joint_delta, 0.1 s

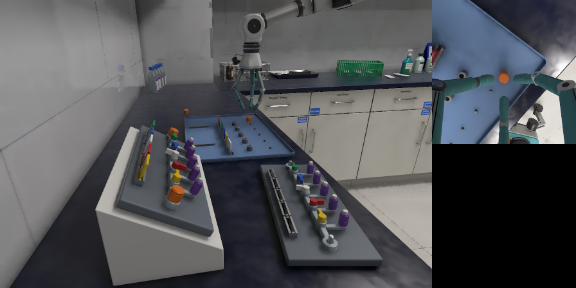R joints 95 101 -113 79 -88 72 -7, 311 -686 63, 0 0 -100, -97 24 0, 34, tips 0 -24 200, 20 12 200, -20 12 200. Torso joints 443. Base. Camera 883 165 326, -41 -83 -38, -89 45 -2

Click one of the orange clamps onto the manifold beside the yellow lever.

R493493485494508479499499t500500500i500500499m501500499 B500500500
